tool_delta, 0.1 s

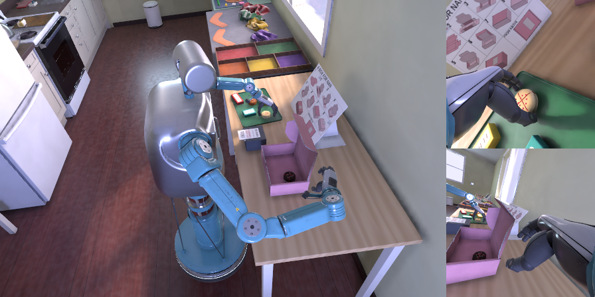R 290 949 753, -19 79 59, 53 -42 74, 57, tips 15 11 124, 21 82 126, 4 83 125. L 162 1145 1443, 0 100 0, -99 0 15, 71, tips 15 -5 124, 21 -91 126, 4 -90 126. Base. Camera 1166, -6 70 71, 100 9 0

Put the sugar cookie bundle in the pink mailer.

R500500500t500500500i500500500m500500500 L500500500500500500493t500496500i500503500m500505500 B500500500
